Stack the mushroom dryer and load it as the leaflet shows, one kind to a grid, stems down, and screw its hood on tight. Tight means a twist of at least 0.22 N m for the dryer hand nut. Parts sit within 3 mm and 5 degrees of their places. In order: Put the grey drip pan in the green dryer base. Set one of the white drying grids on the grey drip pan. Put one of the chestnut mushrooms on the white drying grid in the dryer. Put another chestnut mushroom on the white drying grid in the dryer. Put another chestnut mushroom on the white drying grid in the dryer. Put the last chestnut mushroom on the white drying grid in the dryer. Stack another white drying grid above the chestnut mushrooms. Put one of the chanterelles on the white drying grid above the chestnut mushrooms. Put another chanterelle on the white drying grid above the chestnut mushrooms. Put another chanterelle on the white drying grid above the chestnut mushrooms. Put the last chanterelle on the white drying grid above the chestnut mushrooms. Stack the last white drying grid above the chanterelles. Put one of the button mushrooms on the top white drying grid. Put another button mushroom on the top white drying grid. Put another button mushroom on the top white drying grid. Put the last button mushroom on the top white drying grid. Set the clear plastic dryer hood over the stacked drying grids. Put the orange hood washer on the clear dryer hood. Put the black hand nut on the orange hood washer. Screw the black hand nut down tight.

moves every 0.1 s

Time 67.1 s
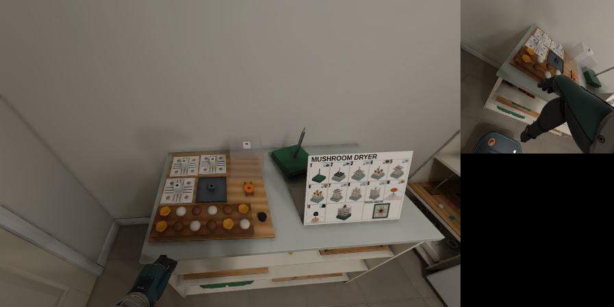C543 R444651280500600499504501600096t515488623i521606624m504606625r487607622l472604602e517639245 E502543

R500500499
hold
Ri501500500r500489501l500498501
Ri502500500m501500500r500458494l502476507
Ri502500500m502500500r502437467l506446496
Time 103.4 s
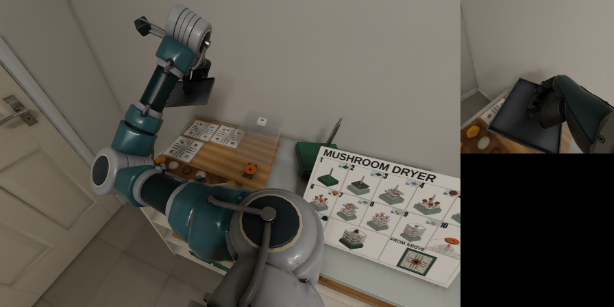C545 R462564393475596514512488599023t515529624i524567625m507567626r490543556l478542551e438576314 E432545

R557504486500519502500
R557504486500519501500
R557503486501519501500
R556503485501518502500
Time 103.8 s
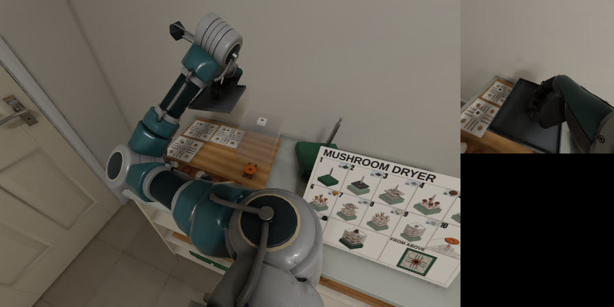C545 R488565387477595523541488591023t515529624i524567625m507567626r490543556l478542551e442578319 E432545

R556503485501518502500e510495515
R556504486500519502500e506488513
R555503486500519501500e509490515
R555503486501519501500
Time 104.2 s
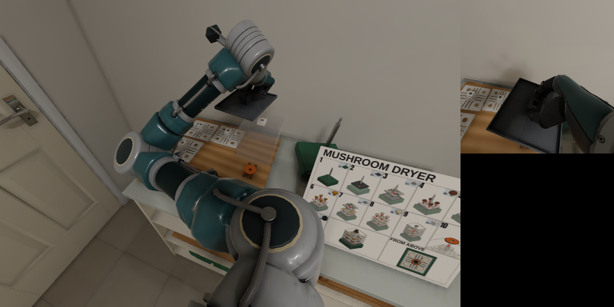C545 R507567383480594528560489579023t515529624i524567625m507567626r490543556l478542551e445575325 E432545

R556504486501518501500
R556504486501518502500
R556503486501519502500
R555503485501519502500
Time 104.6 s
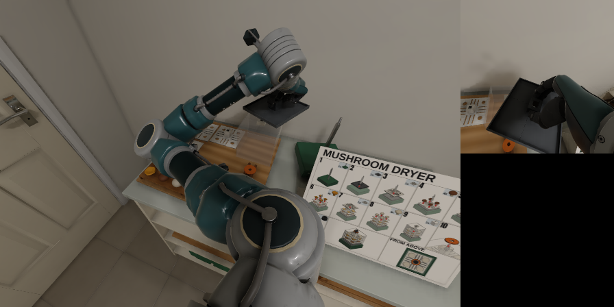C545 R533569377487593535581490558023t515529624i524567625m507567626r490543556l478542551e454573334 E432545

R555503485501519501500
R555504486501519501500e531498522
R556504486501519502500e532497522
R556503486501519502500e534496521
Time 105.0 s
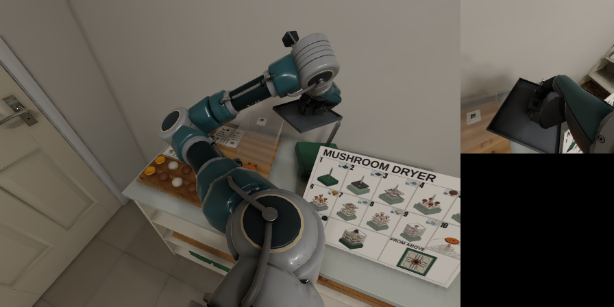C545 R556570372494592539594492534023t515529624i524567625m507567626r490543556l478542551e466571343 E432545

R555503486501518502500
R555503486501518501500
R554503486501519501500
R552503487501518501500
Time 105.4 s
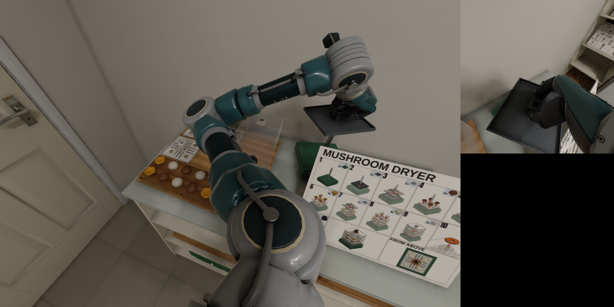C545 R578572367502591540599494509023t515529624i524567625m507567626r490543556l478542551e480568350 E432545

R549503488501517502500
R537502490500513501500
R524501493500508500500
R510500496500504500500
